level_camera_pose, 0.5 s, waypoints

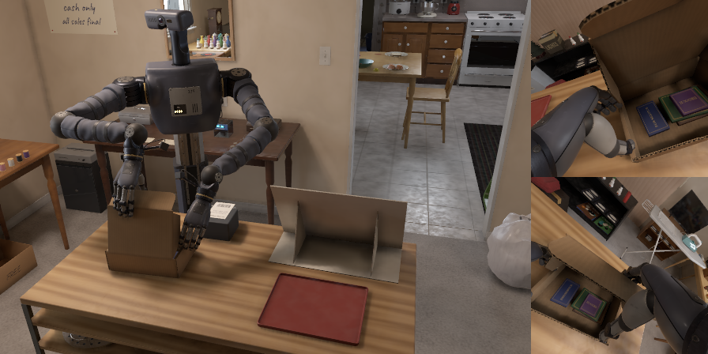R -433 733 1353, 2 100 7, -21 7 -98, 96, tips 15 -13 123, 21 107 124, 4 107 125, -13 107 122, -28 105 102. L -282 856 1331, -31 95 5, 13 -1 99, 63, tips 16 -7 124, 21 -85 125, 4 -86 125, -12 -86 122, -28 -88 109. Base. Camera 945, -1 43 90, 100 3 0
R392683588502600507479507402096t500500500i500500500m500500500r500500500l500500500 L429714583469595505513499599063t500500500i500500500m500500500r500500500l500500500 B500500500

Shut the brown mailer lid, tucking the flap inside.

R395693601504598518480518404096t500500501i501498501m500499500 L429718583469595504513500599062t499498501
